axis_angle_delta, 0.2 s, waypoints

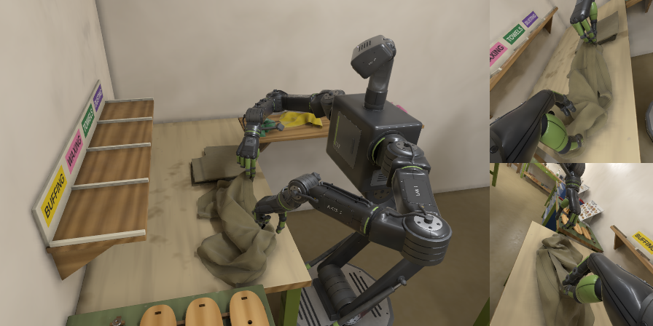R 403 -110 139, 8 17 -98, 41 89 19, 0, tips 15 38 126, 24 49 125, 7 51 127, -10 43 56, -22 42 51. L 408 176 133, 0 0 -100, -63 77 0, 43, tips 15 -18 125, 24 -76 126, 6 -76 125, -10 -40 66, -22 -39 60. Base. Camera 659 944 844, -18 -83 -52, -98 21 1

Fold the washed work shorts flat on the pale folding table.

right position: -0.7 -2.0 2.5; rotation: 0.82 -0.30 0.49 3.5; gripper: 0.0; thumb: 0.5 4.4 -2.4; index: -0.7 -2.0 -1.0; middle: -0.4 -2.3 -1.5; ring: 0.0 0.0 0.0; little: 0.0 0.0 0.0
left position: 0.0 0.0 0.0; gripper: 4.3; thumb: 0.0 0.0 0.0; index: 0.0 0.0 0.0; middle: 0.0 0.0 0.0; ring: 0.0 0.0 0.0; little: 0.0 -0.1 0.0
base: 0.0 0.0 0.0
